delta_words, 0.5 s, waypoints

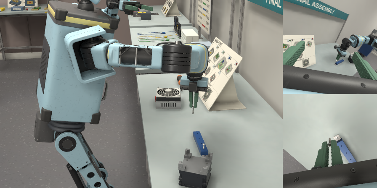R 208 633 1378, -1 100 0, 96 0 -29, 8. L 3 295 1832, 75 7 -66, -65 -14 -75, 110. Base. Camera 756, -1 39 92, 100 2 0

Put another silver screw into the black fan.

R left 12 up 16 away 134 tipaway 1 ccw 61 close 8 L right 0
